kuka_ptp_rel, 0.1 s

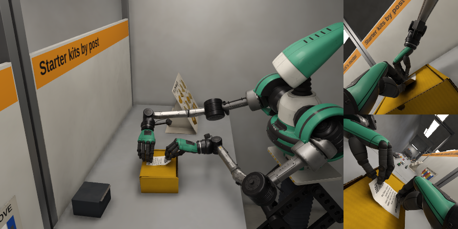R joints 66 24 -43 40 107 -82 -88, 612 -144 89, 6 38 -92, 4 92 38, 0, tips 15 48 122, 21 54 127, 4 48 124, -12 51 122, -28 53 109. L joints 51 5 -81 92 -34 -76 83, 527 -143 104, 71 -8 -70, -70 8 -71, 0, tips 15 -40 124, 20 -50 125, 4 -51 125, -12 -47 120, -28 -49 109. Torso joints 298. Base. Camera 648 1073 809, -10 -92 -38, -99 11 0

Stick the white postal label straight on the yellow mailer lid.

L: PTP_REL {A1 0.36, A2 -0.55, A3 2.06, A4 0.00, A5 4.60, A6 -0.52, A7 -3.10}
